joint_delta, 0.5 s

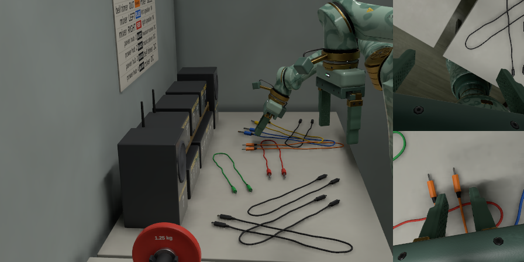R joints 76 113 -86 120 82 -48 51, 378 -565 57, 47 -15 -87, -32 -95 0, 30. L joints 147 43 -111 102 161 -116 93, 471 213 302, 0 0 -100, 0 -100 0, 110. Torso joints 230. Base. Camera 934 1148 622, -19 -94 -30, -98 21 -4

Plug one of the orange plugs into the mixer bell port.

R497482490488476507520500 L499499500499500500500500 B500500500
